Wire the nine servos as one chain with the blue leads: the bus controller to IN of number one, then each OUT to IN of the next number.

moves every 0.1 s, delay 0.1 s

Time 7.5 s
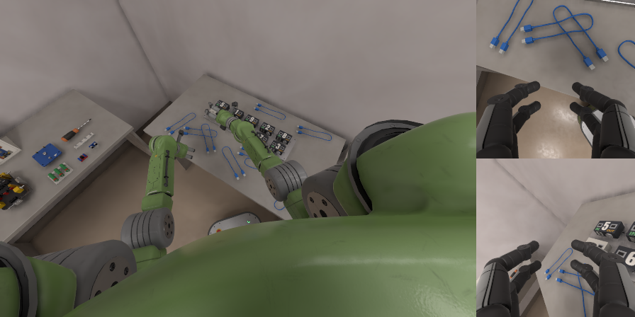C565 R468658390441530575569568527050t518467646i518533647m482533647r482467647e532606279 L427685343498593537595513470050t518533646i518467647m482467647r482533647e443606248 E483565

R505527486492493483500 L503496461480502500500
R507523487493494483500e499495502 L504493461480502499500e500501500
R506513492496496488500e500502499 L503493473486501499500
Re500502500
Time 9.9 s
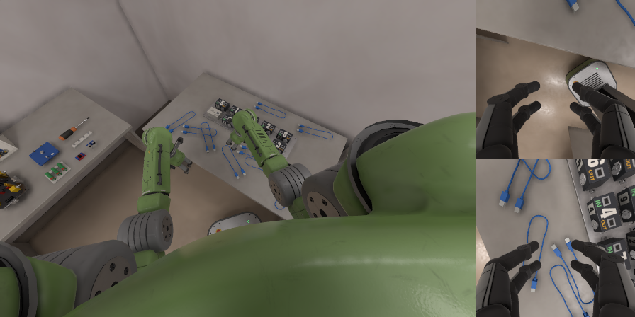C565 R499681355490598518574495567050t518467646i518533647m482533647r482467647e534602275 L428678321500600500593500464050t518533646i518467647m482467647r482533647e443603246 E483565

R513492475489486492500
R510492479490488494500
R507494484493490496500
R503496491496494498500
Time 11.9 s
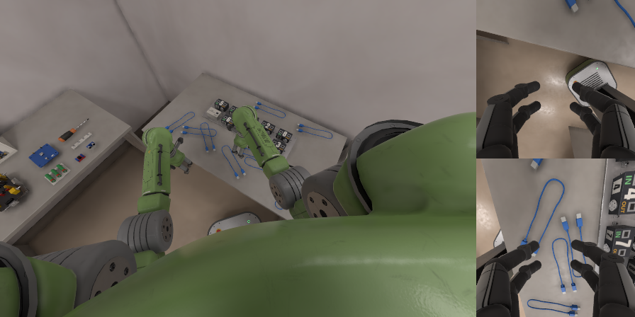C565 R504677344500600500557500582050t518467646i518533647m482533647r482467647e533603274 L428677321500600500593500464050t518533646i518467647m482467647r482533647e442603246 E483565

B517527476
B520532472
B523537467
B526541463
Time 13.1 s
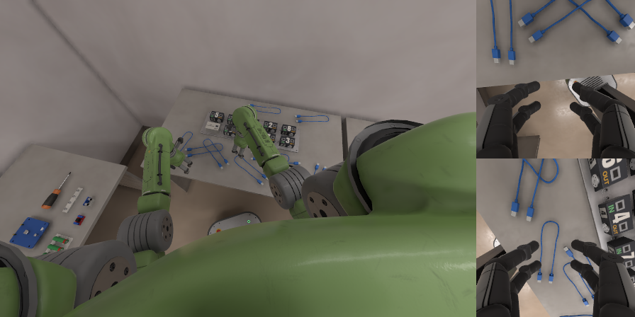C565 R505677345500600500557500582050t518467646i518533647m482533647r482467647e534603274 L428678321500600500593500464050t518533646i518467647m482467647r482533647e443603247 E483565

B539561445
B540561446
B539559447
B538557448
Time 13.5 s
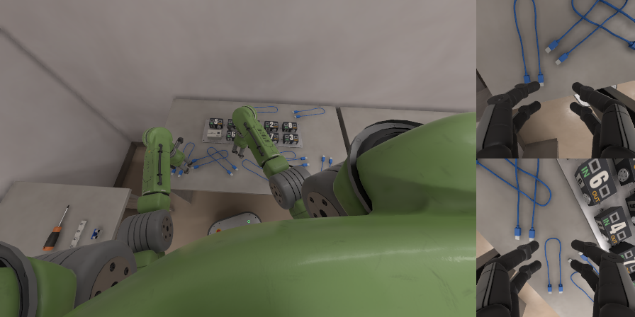C565 R505677344500600500557500582050t518467646i518533647m482533647r482467647e534603274 L428678321500600500593500464050t518533646i518467647m482467647r482533647e443603247 E483565

B536556449
B534554452
B532550455
B530547458
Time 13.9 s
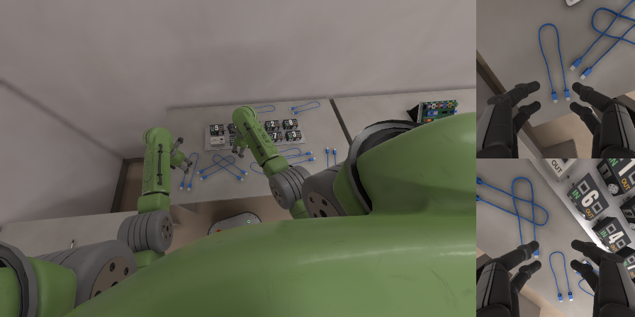C565 R505678344500600500557500582050t518467646i518533647m482533647r482467647e535603273 L429678320500600499593499464050t518533646i518467647m482467647r482533647e444603246 E483565

B527543461
B524539466
B521534470
B518529474
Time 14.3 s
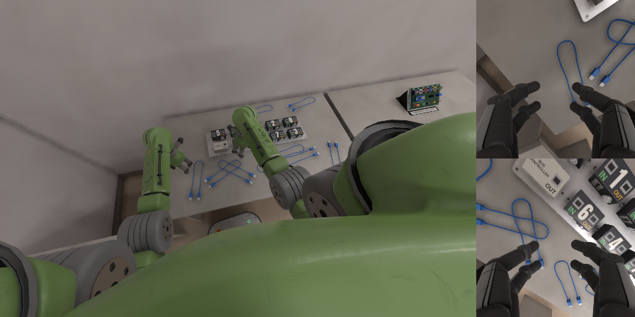C565 R505678344500600500557499582050t518467646i518533647m482533647r482467647e535603273 L429678320500600500593499464050t518533646i518467647m482467647r482533647e444603246 E483565

B515524479
B511518484
B507512489
B504506494
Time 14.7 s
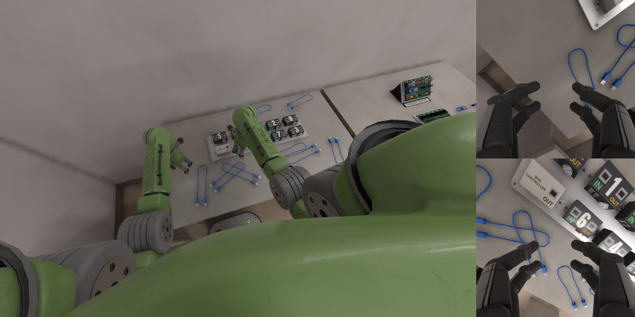C565 R505678344500600500557499582050t518467646i518533647m482533647r482467647e535603273 L429678320500600499593499464050t518533646i518467647m482467647r482533647e444603245 E483565

hold
hold
hold
hold
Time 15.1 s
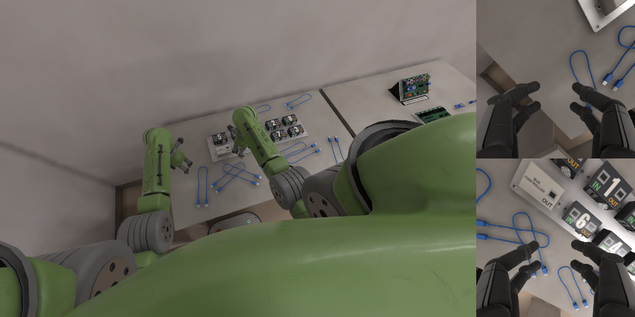C565 R505677344500600500557500582050t518467646i518533647m482533647r482467647e534603273 L428678320500600500593500464050t518533646i518467647m482467647r482533647e443603246 E483565

hold
hold
E508498
E530492
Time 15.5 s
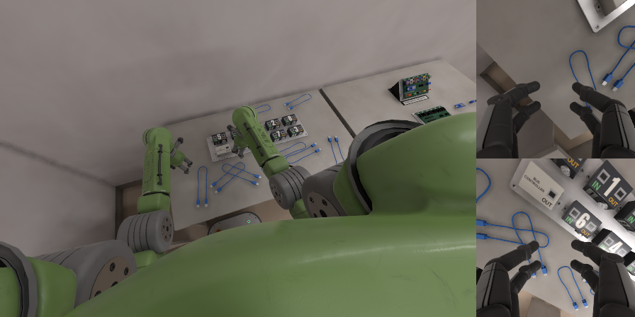C565 R505678344500600500557500582050t518467646i518533647m482533647r482467647e534603273 L428678320500600500593500464050t518533646i518467647m482467647r482533647e443603246 E483565

E555485
E568482
E558485
hold
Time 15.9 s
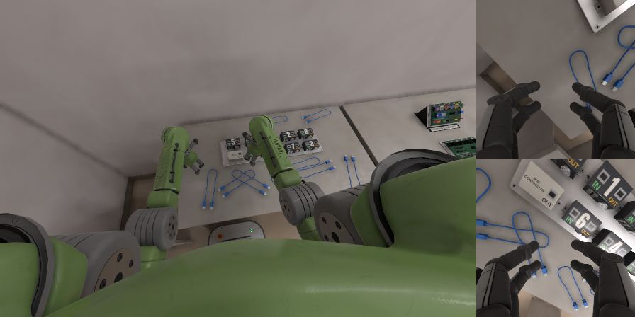C563 R525678340500600500571500570050t518467646i518533647m482533647r482467647e541604265 L445679330500600500586500448050t518533646i518467647m482467647r482533647e447604254 E493562

hold
hold
hold
hold
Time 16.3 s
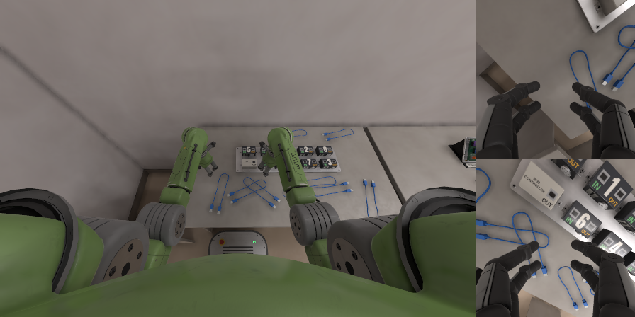C561 R538679335500600500579500561050t518467646i518533647m482533647r482467647e545604259 L458679335500600499579500438050t518533646i518467647m482467647r482533647e450605260 E500560

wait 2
R502499498498497501500e500499501 L508504490501504500500t500495500i500506500m500506500r500494500e501508491
R504498496495493502500e501498503 L518508481501509500500t500489500i500511500m500511500r500489500e501516481
R506497495492490504500e501498505 L526513472501514501500t500496499i500507499m500507499r500493499e501521474
R508496495491489505500 L532515467502517501500t500485495i500521493m500521493r500479493
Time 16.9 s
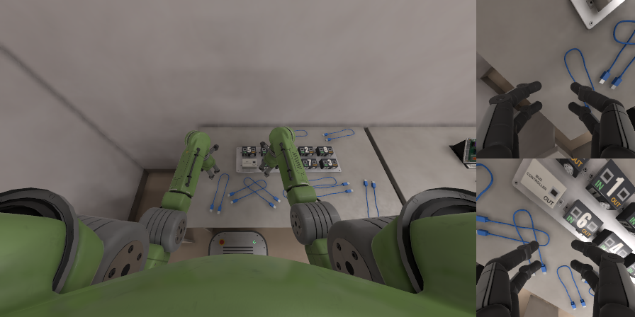C561 R539679334499600497576503565050t518467646i518533647m482533647r482467647e546604260 L462681331500600500574500433041t518528647i518472647m482472647r482528647e450608255 E500560

R509496495490488505500 L534517464502518501500t500497500i500503500m500503500r500497500
R509497495490488505500 L533517465502517500500t500494499i500509498m500509498r500491498
R508498495491488506500 L532521466501517500500t500486496i500520493m500520493r500480493
R508497496491488506500t500502500i500497500m500497500r500503500 L529524470501517501500t500501501i500500501m500500501r500500501
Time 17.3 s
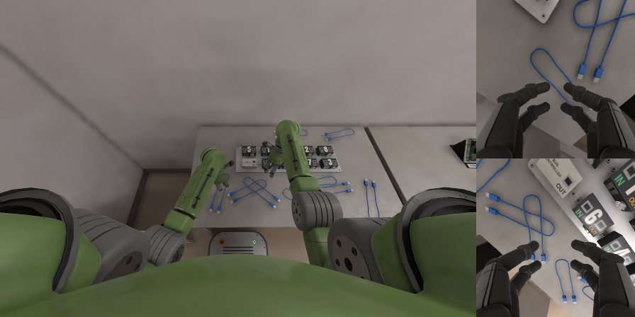C561 R542677332493598482563518576050t518467646i518533647m482533647r482467647e547602267 L476687317498600504555504416021t518520645i518483645m482483645r482517645e449612244 E500560

R508497495491488507500t500508500i500492500m500492500r500508500 L519525481501511500500i500490504m500490504r500510504
R508498495492489507500t500511500i500489500m500489500r500511500 L508523492500504499500t500510504
R508499495492489508500t500508498i500488497m500488497r500512497 L502514498
R507498495492489508500t500500501i500499500m500499500r500501500 L500504499
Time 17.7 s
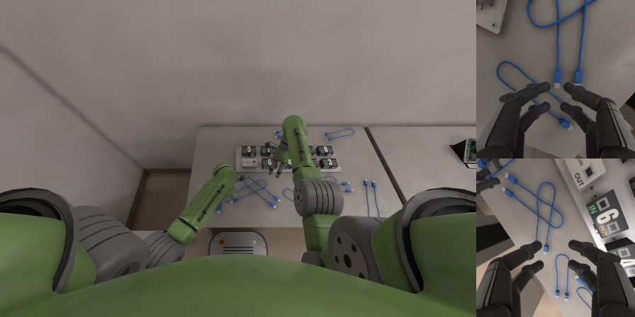C561 R546676330487594468546534582036t518474646i518526647m482526647r482474647e549600275 L484698309498600505540506409022t518520646i518482646m482482646r482518646e448615241 E500560

R504498497493491506500t500500501i500499500m500499500r500501500
R502499498495494504500t500511498i500485496m500485496r500515496e501497510 Le498513497
R501499498498497502500t500502500i500499501m500499501r500501501
R501499497t500505499i500494499m500494499r500506499
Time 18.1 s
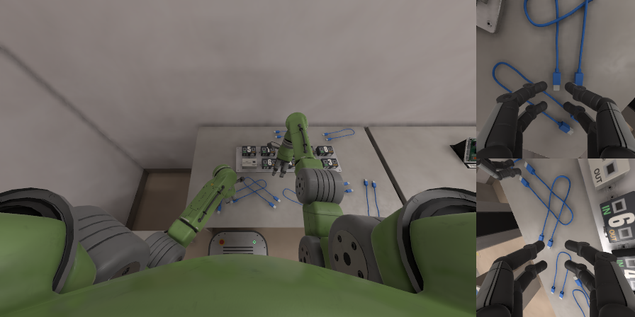C561 R548675328484589457531546583025t518478646i518520645m482520645r482480645e551599281 L484699308499600505540505409027t518521647i518479647m482479647r482521647e447618240 E500560

R501499497t500496501i500507502m500507502r500493502
R501500498500500500500t500498501i500505501m500505501r500495501
hold
hold
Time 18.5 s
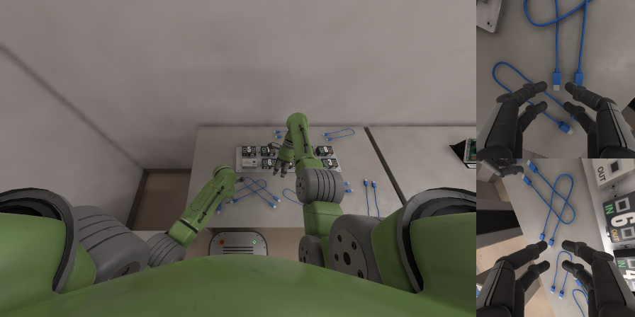C561 R548675328483588456530547583023t518479646i518519646m482519646r482481646e551599281 L484699309499600505540505409027t518521647i518479647m482479647r482521647e447619240 E500560

hold
L501503500497500504500
L501506500493500508500
R500499499 L502506501492499509500
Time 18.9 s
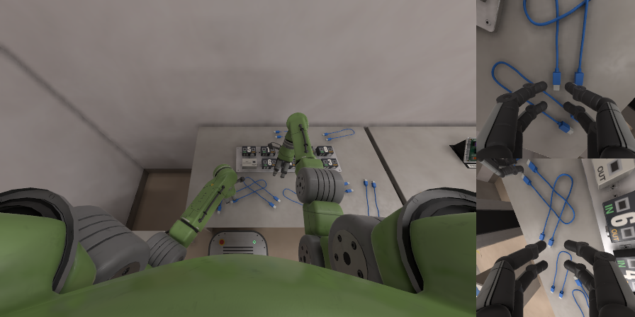C561 R549676328483588456530547583027t518478647i518521646m482521646r482479646e551599281 L484700309496600503540504409027t518521647i518479647m482479647r482521647e448619242 E500560

L502506501493499509500
L501509499
L499512498498500501500
L497510497
